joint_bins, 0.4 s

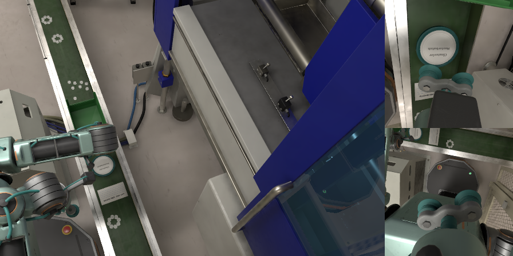R joints 165 18 88 104 77 -68 165, 278 -34 786, 10 14 -99, 42 -90 -8, 40. L joints 92 -10 -30 119 -26 45 83, 397 369 144, 37 13 -92, 93 -12 36, 40. Torso joints 513. Camera 355 -349 1723, 29 38 -88, 91 -39 13

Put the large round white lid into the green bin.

127 129 129 129 128 128 129 255 107 132 146 101 159 130 129 255 129
